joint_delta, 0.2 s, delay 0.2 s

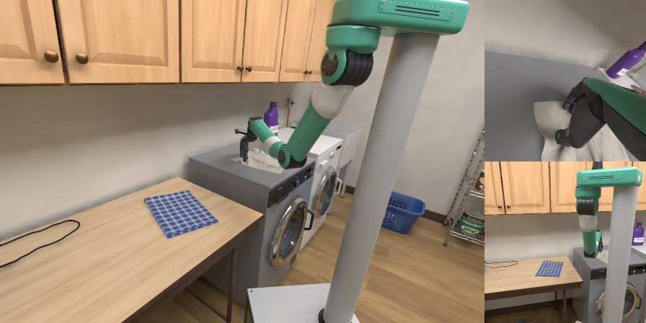R joints 76 24 81 -8 -68 16, 239 -679 871, 3 0 -100, -2 -100 0, 50, tips 22 22 153, 30 93 154, 6 93 154. Camera 517 780 1393, -17 -92 -35, -99 15 8

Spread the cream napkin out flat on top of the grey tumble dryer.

R558494499537510440499t499500499i500500500m500501500
